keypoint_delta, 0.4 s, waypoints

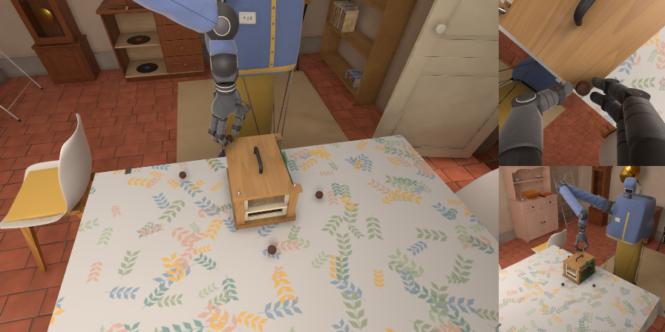R -69 583 688, 0 100 1, -63 0 -78, 31, tips 0 -28 176, 15 26 178, -15 26 178. Base. Camera 785, 0 73 68, 100 0 0

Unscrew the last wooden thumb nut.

R501501498516501465487500535t500500500i500500500m500500500 B500500500
